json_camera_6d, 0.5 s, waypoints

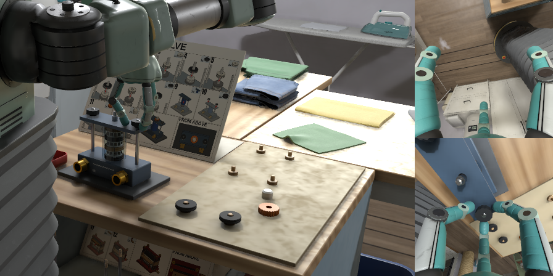R -151 -39 1350, -6 94 33, 100 6 1, 36, tips 0 -26 147, 22 13 146, -22 13 147. L -627 -201 1233, -6 94 32, 99 11 -12, 142, tips 0 82 147, 71 -41 147, -71 -41 147. Base. Camera 1429, 7 -94 -33
{"right": {"position": [-0.151, -0.039, 1.350], "rotation": [0.008, -0.326, 0.945, 0.998, 0.062, 0.013], "gripper": 0.036, "thumb": [0.000, -0.026, 0.147], "index": [0.022, 0.013, 0.146], "middle": [-0.022, 0.013, 0.147]}, "left": {"position": [-0.627, -0.201, 1.233], "rotation": [0.153, -0.311, 0.938, 0.986, 0.110, -0.124], "gripper": 0.142, "thumb": [0.000, 0.082, 0.147], "index": [0.071, -0.041, 0.147], "middle": [-0.071, -0.041, 0.147]}, "base": [0.000, 0.000, 0.000]}

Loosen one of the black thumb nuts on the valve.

{"right": {"position": [-0.151, -0.040, 1.348], "rotation": [0.008, -0.326, 0.945, 0.998, 0.062, 0.013], "gripper": 0.012, "thumb": [0.000, -0.022, 0.146], "index": [0.017, 0.010, 0.147], "middle": [-0.014, 0.008, 0.146]}, "left": {"position": [-0.627, -0.201, 1.233], "rotation": [0.153, -0.312, 0.938, 0.986, 0.111, -0.124], "gripper": 0.142, "thumb": [0.000, 0.082, 0.147], "index": [0.071, -0.041, 0.147], "middle": [-0.071, -0.041, 0.147]}, "base": [0.000, 0.001, 0.000]}
